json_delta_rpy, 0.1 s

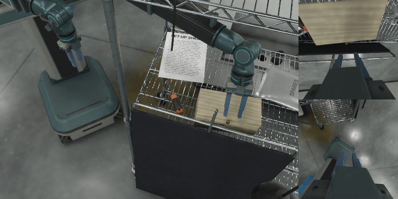R 432 49 957, -1 0 -100, 50 -87 -1, 24. L 921 463 972, 31 -16 -94, 61 79 6, 36. Camera 1213 4 1812, -48 22 -85, 44 90 -1

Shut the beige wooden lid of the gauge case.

{"right": {"position": {"x": -0.1, "y": 0.1, "z": -0.7}}, "left": {"position": {"x": 0.0, "y": 0.1, "z": -1.4}}}
